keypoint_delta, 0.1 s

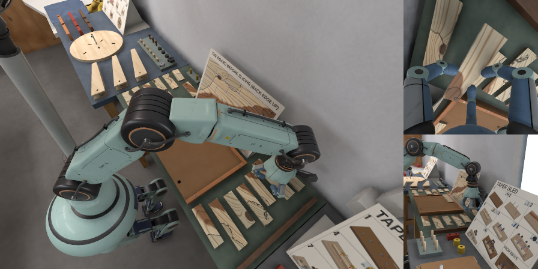R 237 649 228, 2 100 1, -79 2 -61, 42, tips 0 -32 133, 23 15 132, -23 15 132. Base. Camera 693, 0 84 54, 100 0 0

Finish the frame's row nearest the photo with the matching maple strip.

R470492498476500503519500502t500506498i500495499m500495499 B500500500
